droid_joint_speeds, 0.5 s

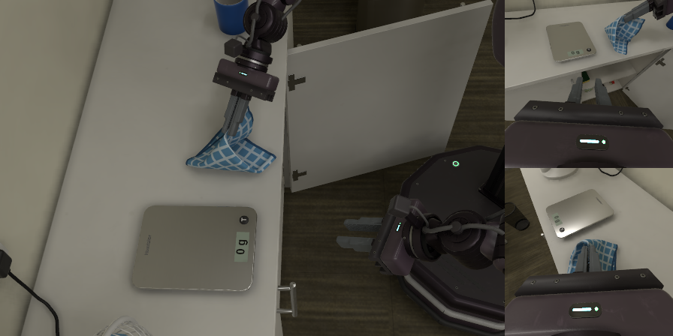R joints 62 96 -80 115 -20 -1 -95, 535 -375 833, 74 28 -62, 35 -94 0, 2. L joints 77 40 -86 103 -33 -2 -102, 543 -60 853, 31 -76 -58, -93 -38 0, 23. Torso joints 586. Camera 898 213 1734, -31 -45 -84, -75 66 -8

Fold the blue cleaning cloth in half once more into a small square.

[0.10, -0.05, 0.26, -0.42, -0.47, 0.80, -0.47, 1.00, 0.00, 0.00, 0.00, 0.00, 0.00, 0.00, 0.00, 0.79, 0.000]
